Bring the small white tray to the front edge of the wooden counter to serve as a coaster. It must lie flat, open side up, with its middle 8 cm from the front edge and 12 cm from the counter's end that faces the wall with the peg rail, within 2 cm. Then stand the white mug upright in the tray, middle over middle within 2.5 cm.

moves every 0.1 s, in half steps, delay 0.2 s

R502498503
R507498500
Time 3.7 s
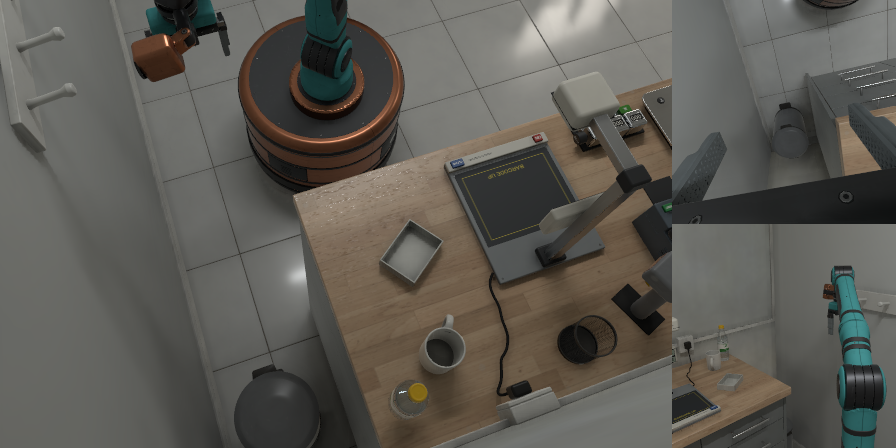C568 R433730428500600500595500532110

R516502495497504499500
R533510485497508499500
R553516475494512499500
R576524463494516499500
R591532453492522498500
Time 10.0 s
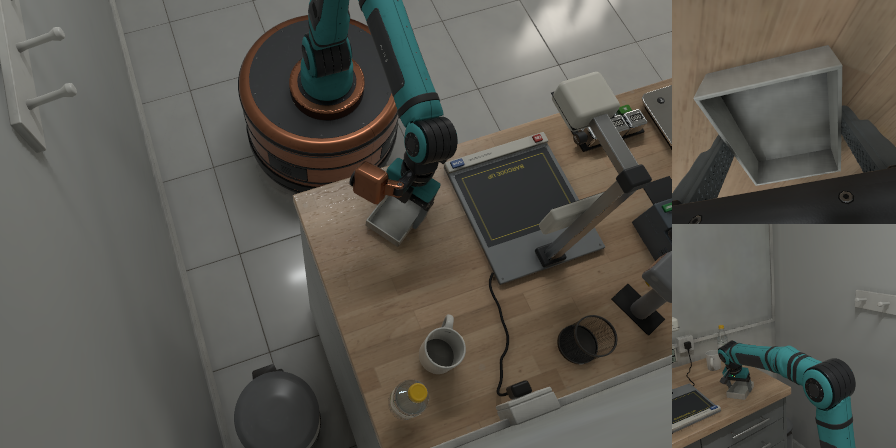C568 R536803379481595475580500441089

R497490502
R495482503
R493468504
R490460504
R490462504
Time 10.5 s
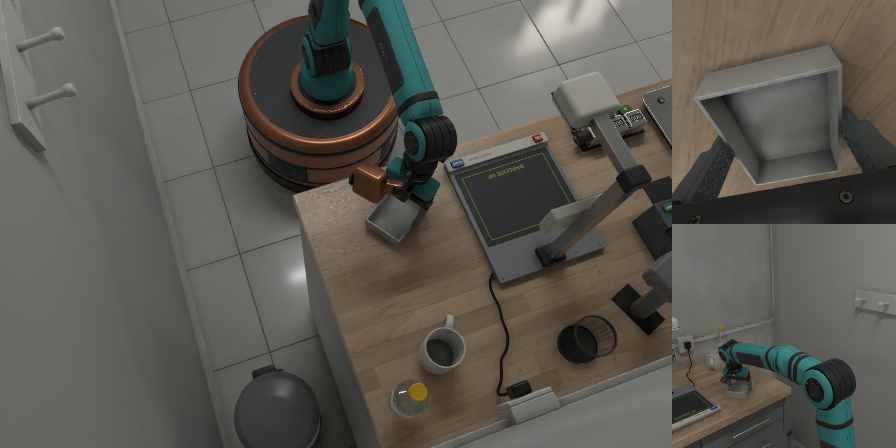C568 R535801379481595475581500441089

R492470502
hold
hold
R499496503
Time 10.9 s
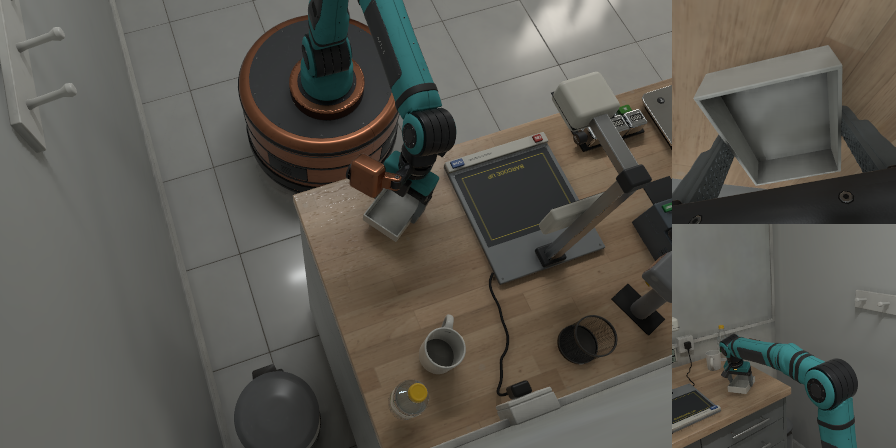C568 R534795379481595475580500441089

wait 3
R495498503500498500500
R486496504500492500500
R474494507500484500500
R463492509497476499500
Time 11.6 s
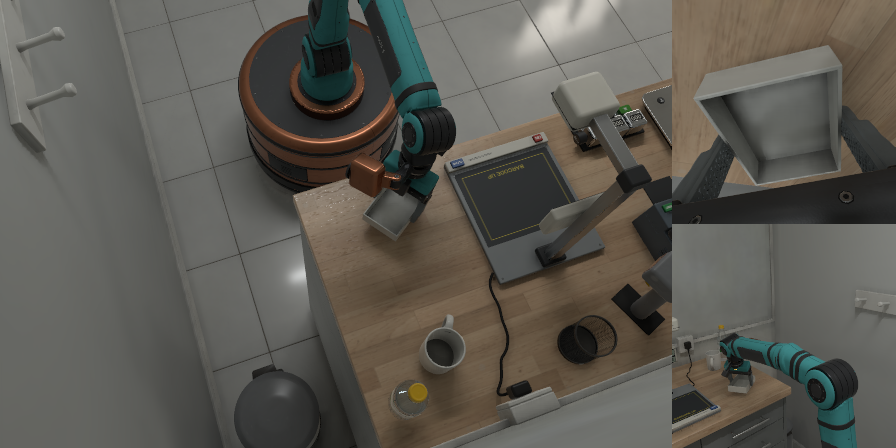C568 R533795379482595475582500442089

R451494512497468499500
R439494512498464501500
R435498512500460500500
R434500515500460500500
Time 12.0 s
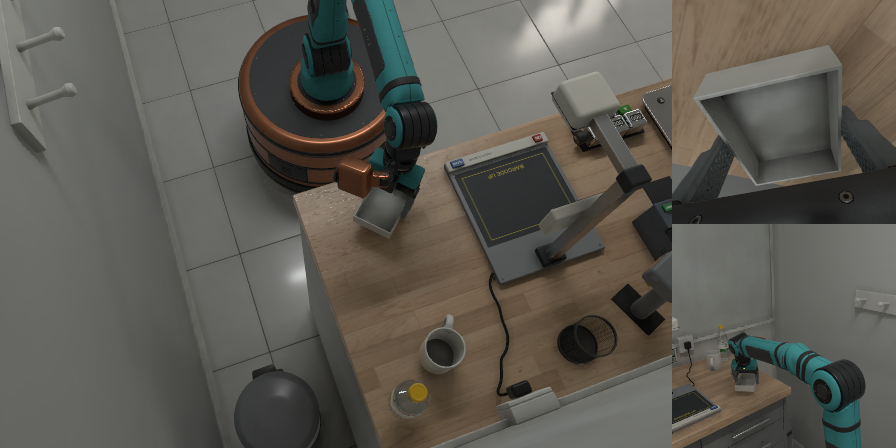C568 R524795381487595471591500459089

R438512514500462500500
R446522512498466501500
R465532508498476501500
R482536504
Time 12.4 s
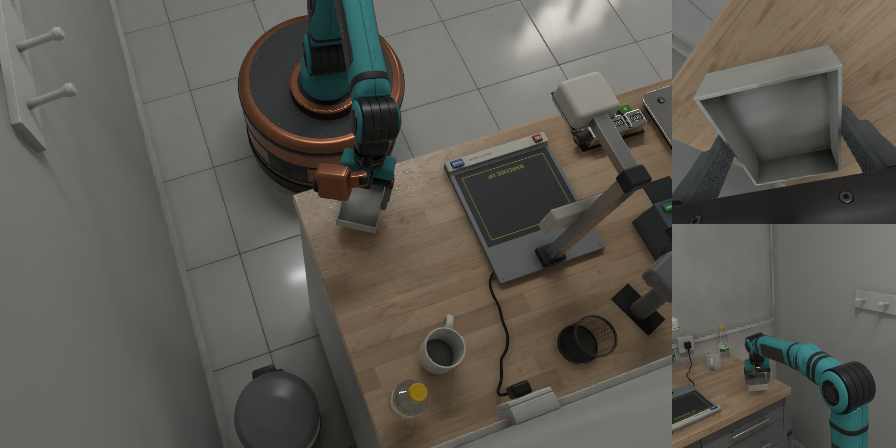C568 R513797383495595469598500482089

R493528504500496500500
R499518503
hold
R501502502500500500521
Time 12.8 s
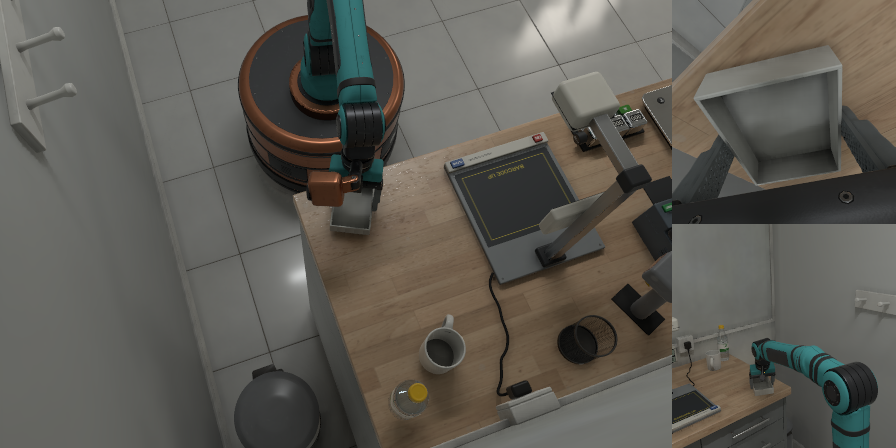C568 R510803383496595469599500488089

hold
R499498503
hold
hold
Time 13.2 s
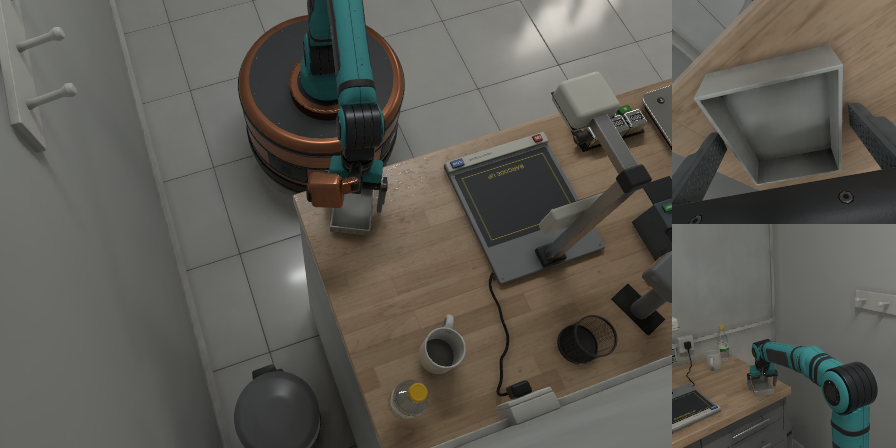C568 R510803383496595469599500488110

hold
hold
hold
R501498502
R502498503
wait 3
R501488502
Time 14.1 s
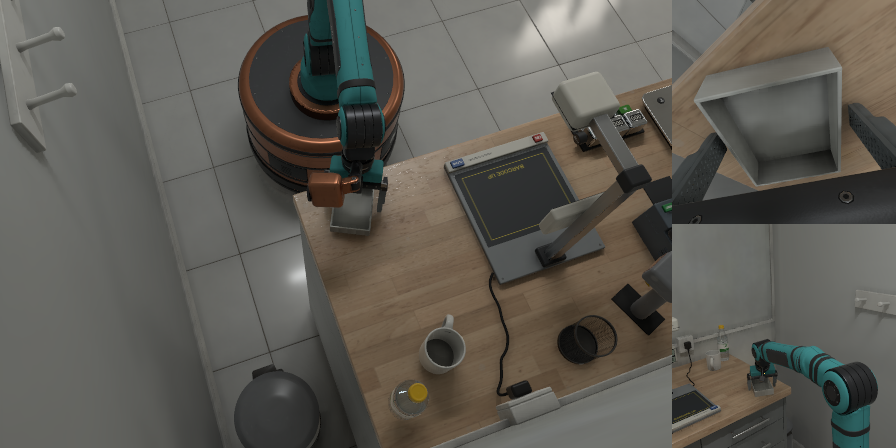C568 R511803384496595469599500488110

R501476502
R500454500
R502436496
R513418480498504501500
R525414461498506501500
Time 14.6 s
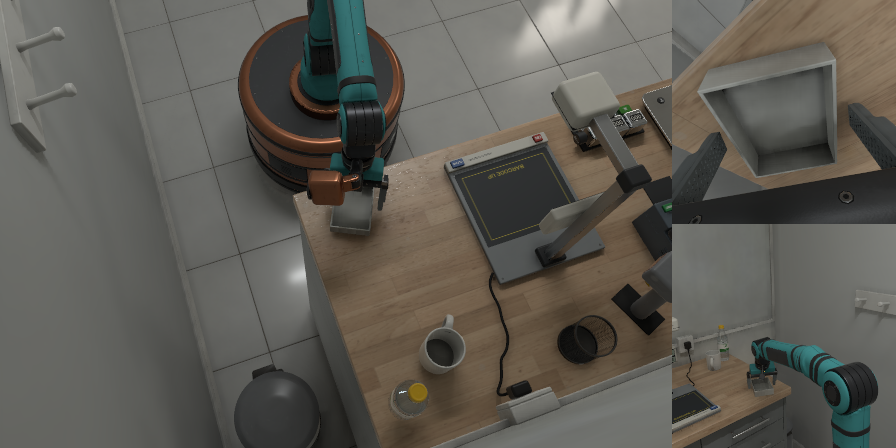C568 R511798383496595469599500488110

R540426435497508499500
R548444418497510499500
R557462406496512500500
R560472402496512500500
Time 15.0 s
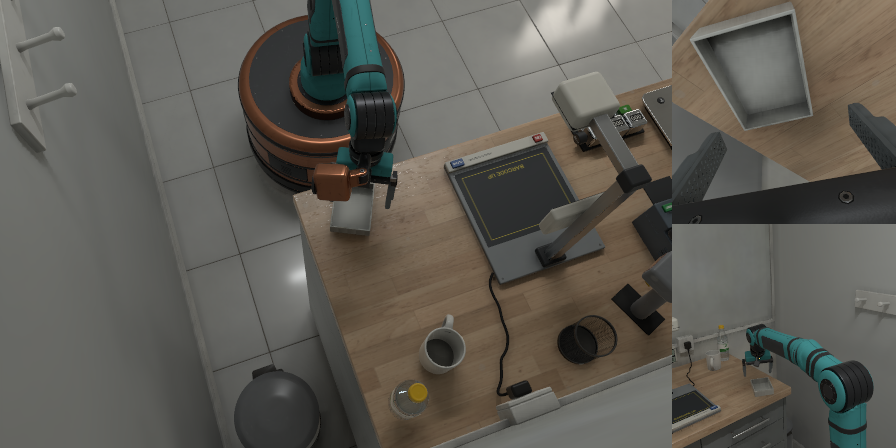C568 R516784375495595468599500484110

R559476401496512500500
R559476401494512501500
R559476401494512501500
R561478401494510501500
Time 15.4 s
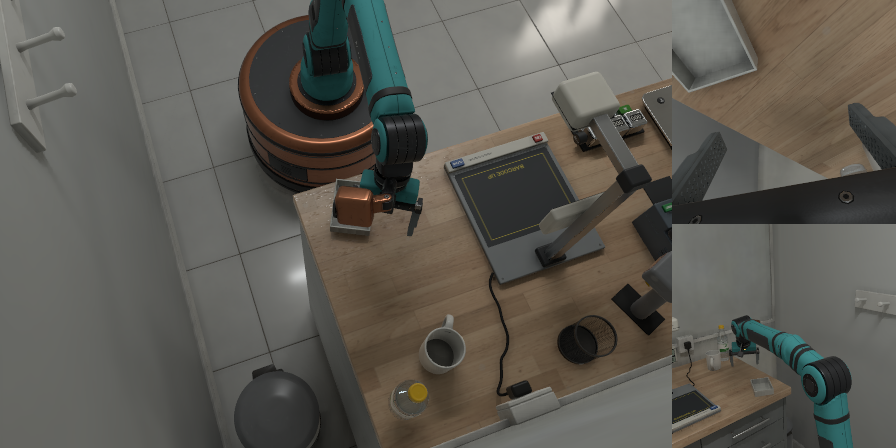C568 R526779356492594466597500476110

R559478401496512500500
R560478402496512500500
R559480401496512500500
R557482402494510501500
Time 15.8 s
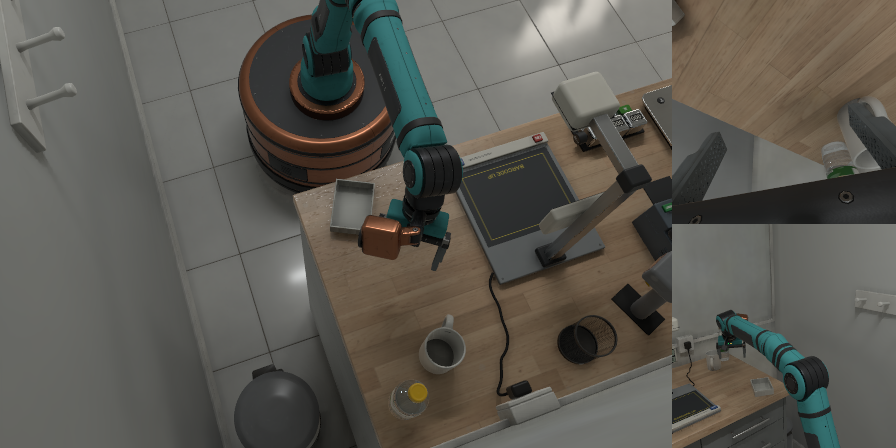C568 R537775338488593465595500469110

R556488400496510500500
R552494402496508500500
R544506412497506502500
R533512428498504501500
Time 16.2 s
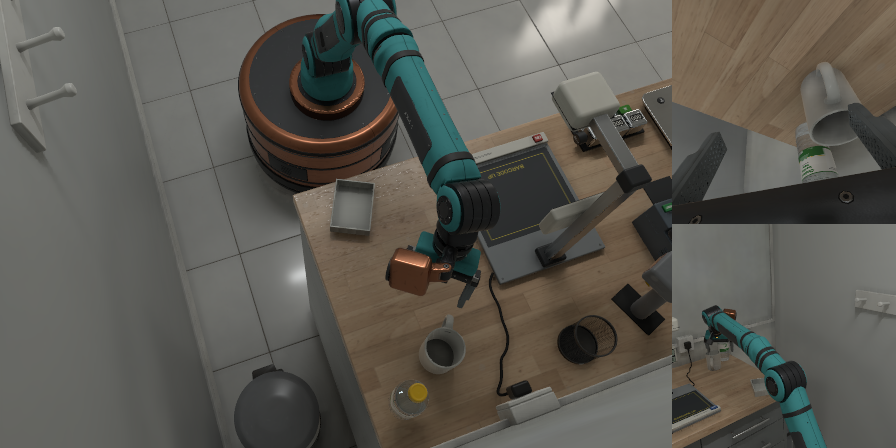C568 R548772319485592463593500462110

R522512451
R512510469
hold
R502502496
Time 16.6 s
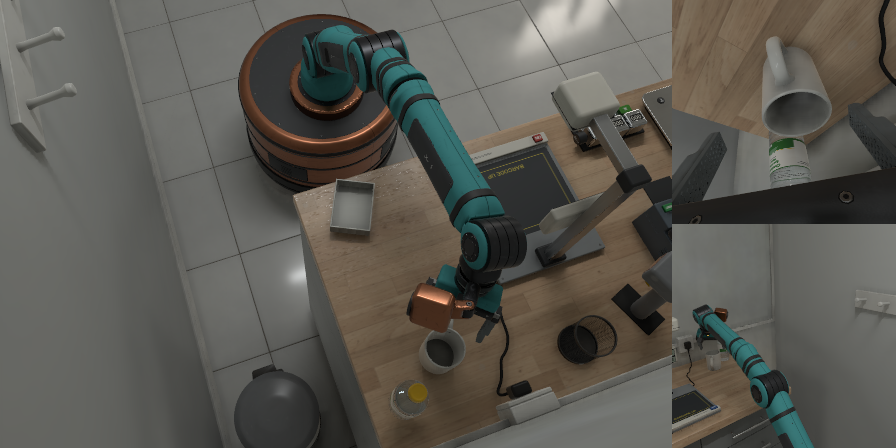C568 R554774306484592463592500460110

hold
hold
hold
R497504499
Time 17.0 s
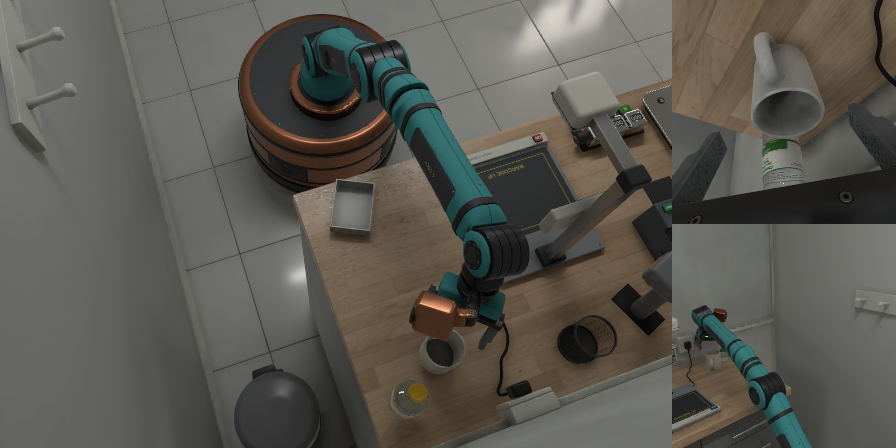C568 R554775305484591463592500460110

R498514497
R496532490
R496544486
R495546484
R496542486
